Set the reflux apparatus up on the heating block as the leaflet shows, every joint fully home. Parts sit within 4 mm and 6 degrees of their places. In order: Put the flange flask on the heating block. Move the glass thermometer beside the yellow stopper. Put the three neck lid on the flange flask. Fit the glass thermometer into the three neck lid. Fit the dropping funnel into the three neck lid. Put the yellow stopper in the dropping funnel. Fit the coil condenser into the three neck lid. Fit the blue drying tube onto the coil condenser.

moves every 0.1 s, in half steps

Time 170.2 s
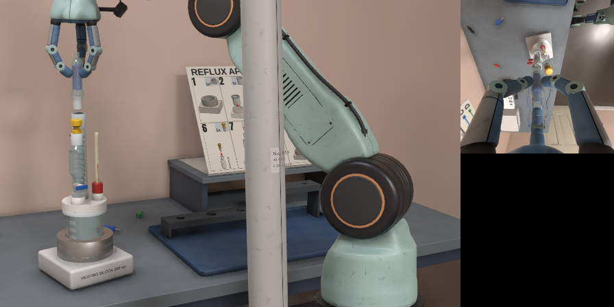C512 R429527563500600501502501400016t500484646i514508645m486508645e500496525

hold
R500502500498500499500
R500504500
hold
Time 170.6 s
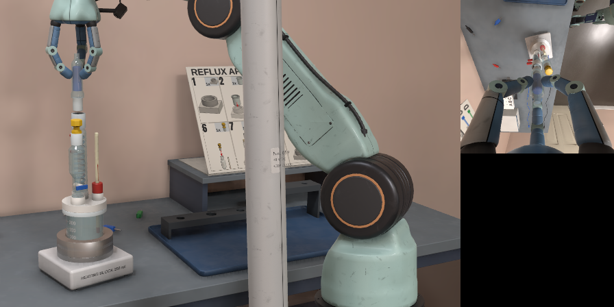C512 R429528563501600500502500400016t500484646i514508645m486508645e500496525

R502502501
R502504501
R500506500
R500508500
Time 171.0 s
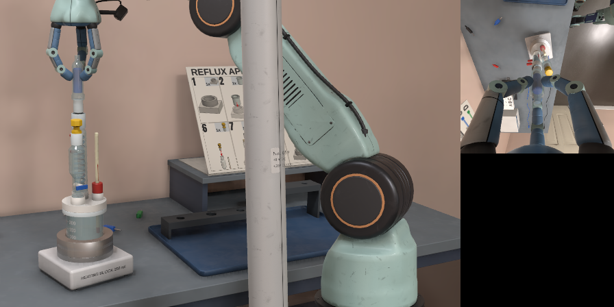C512 R429529563501600500502500400016t500484646i514508645m486508645e501496525

R500508500
R500506500
R500506500
R500506500
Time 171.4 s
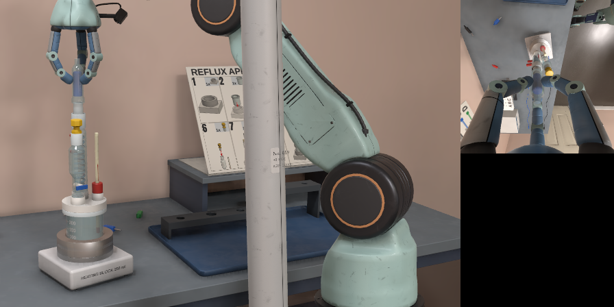C512 R429530563501600500502500400016t500484646i514508645m486508645e502495525

R501506498
R501506498
R500506500
R499506502
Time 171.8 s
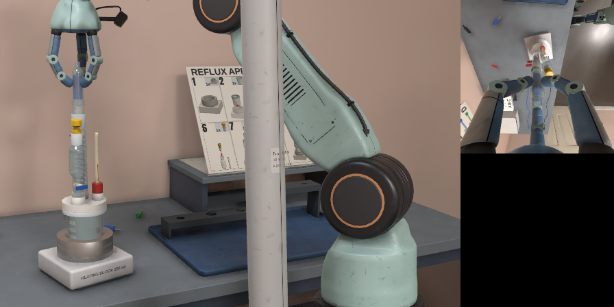C512 R429532563501600500502500400016t500484646i514508646m486508645e502494525

R500506500
R500506500
R500506500
R500506500
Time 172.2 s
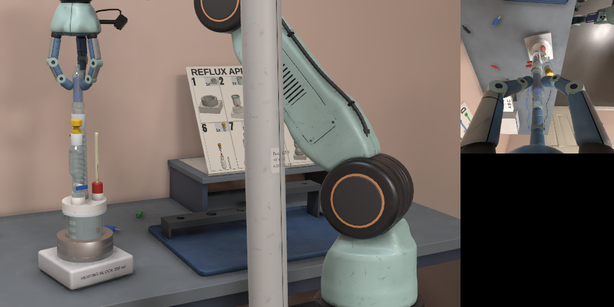C512 R429533563501600500502500400016t500484646i514508646m486508645e503494524

R500506500
R500508500
R500508500
R500506500
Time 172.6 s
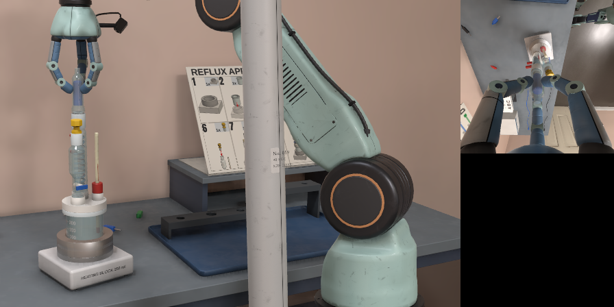C512 R429535563501600500502500400016t500484646i514508646m486508645e503493524

R500506500
hold
R500504500
hold
R500500500
hold
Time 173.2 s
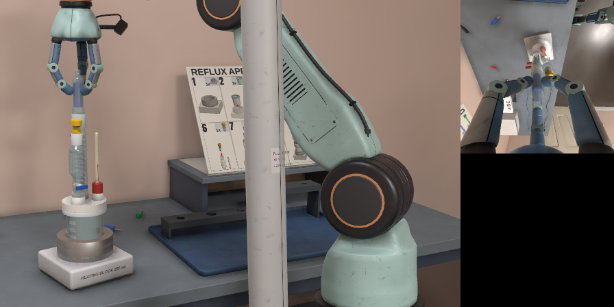C512 R429535563501600500502500400016t500484646i514508645m486508645e504493524

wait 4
Rt500509495i489494494m511493494
Rt500504498i496498498m504497498
Rt500499500i501500500m499500500
Rt500497500i503501500m498502500
Rt500495500i504502500m496502500
Rt500488500i511506500m490506500
Ri509506501
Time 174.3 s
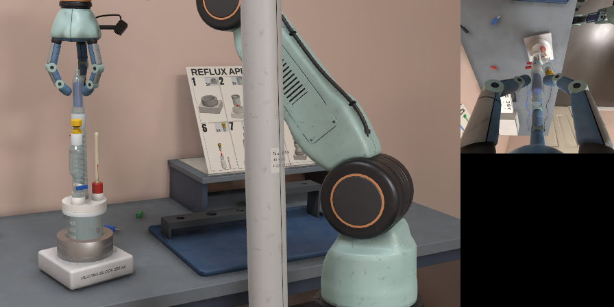C512 R429535563501600500502500400025t500479646i517510646m483510646e504493524

Rt500493501m493504501
hold
hold
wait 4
R500498500t500496500i504502500m496502500
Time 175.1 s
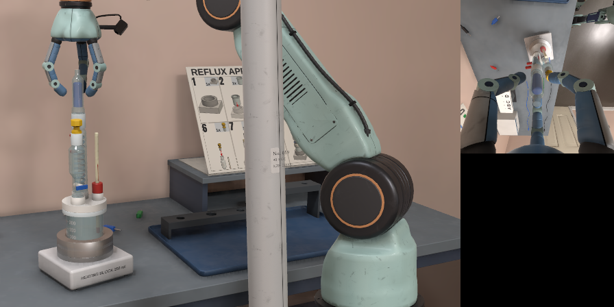C512 R429535563501600500502500400044t500470647i525515647m474515647e504493524

R500494500t500495500i506503500m495503500
R500488500t500492500i507504500m493504500
R500484500t500496500m496502500
R500478500t500492500i507504500m493504500
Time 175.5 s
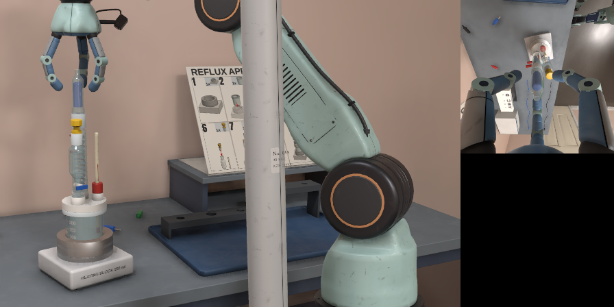C512 R429532563500600500502500400059t500462647i532519647m468519647e503494524

R501474498t500495500i505503500m495503500
R504470497t500491500i508504500m492505500
R509472495t500495500i504502500m495503500
R517474492t500492500i508504500m492504500
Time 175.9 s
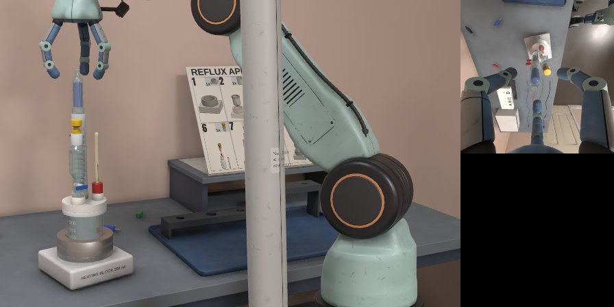C512 R430526562500600500502500400076t500454647i539523647m460523647e502495525

R523476489t500495500i505503500m495503500
R534478485t500491500i508505500m492505500
R543482483t500495500i505503500m496503500
R552484487t500491500i508505500m492504500
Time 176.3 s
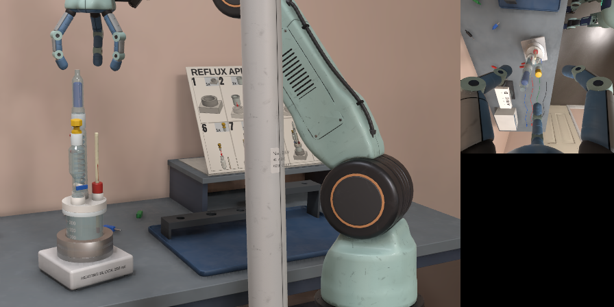C512 R438522559500600500502500400093t500445647i547527647m453527647e509488521

R559488492t500495500i505503500m495503500
R565494502t500491500i508505500m492505500
R569498512t500496500i504503500m496503500
R573500523t500491500i508504500m492504500
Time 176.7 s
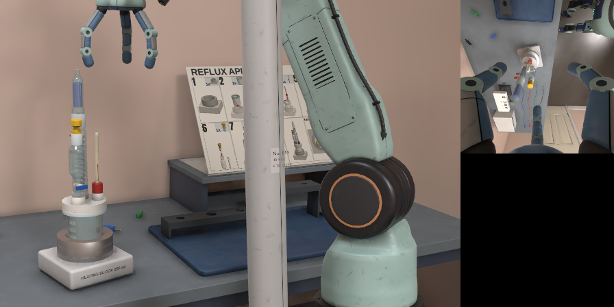C512 R453521560500600500502500400110t500437647i554532647m446532647e523480517

R574504530t500496500i503502500m496502500
R572506540t500491500i508504500m492504500
R571508546t500497500i503502500m497502500
R567510551501500498500t500491500i509505500m492505500
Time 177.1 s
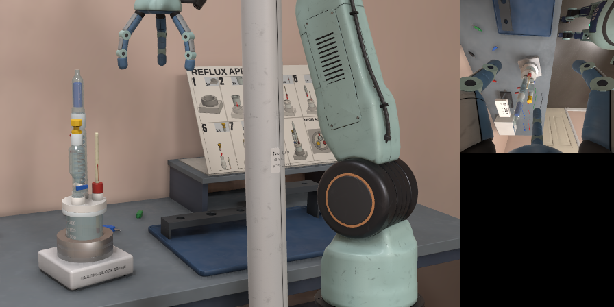C512 R469522569500600499502499400126t500429647i561535647m439535647e534476515

R562510551t500497499i504502499m496502499
R554508545t500491499i508505499m492505499
R543506535t500495500
R529506522t500495500m495503500
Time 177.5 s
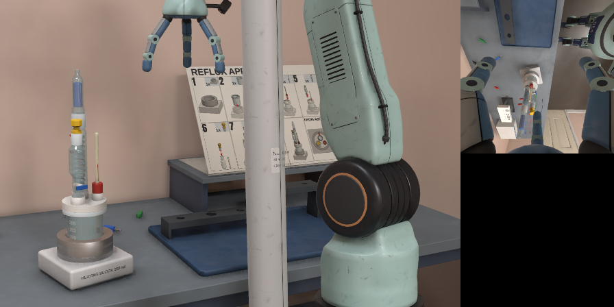C512 R479524578500600499502499400142t500420647i570541646m430541646e538475516

R517504515t500498500
hold
hold
hold
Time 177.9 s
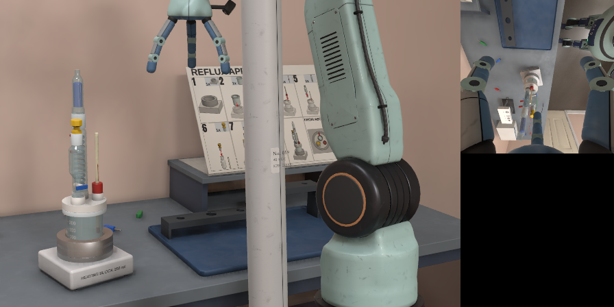C512 R481524579501600500502500400142t500418646i571541646m429541647e538475516

R500500500
hold
hold
hold
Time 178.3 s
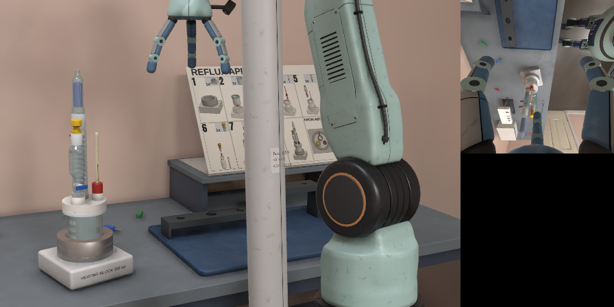C512 R481524579501600500502500400142t500418646i571541646m429541647e538475516

hold
hold
hold
hold
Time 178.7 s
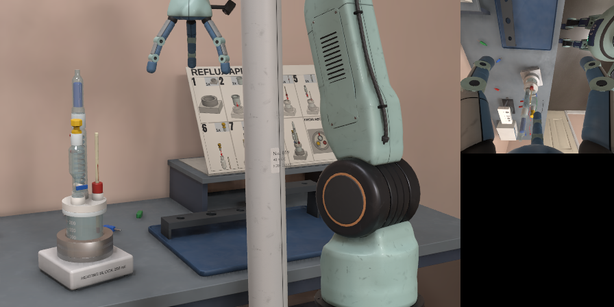C512 R481524579501600500502500400142t500418646i571541646m429541647e538475516

done
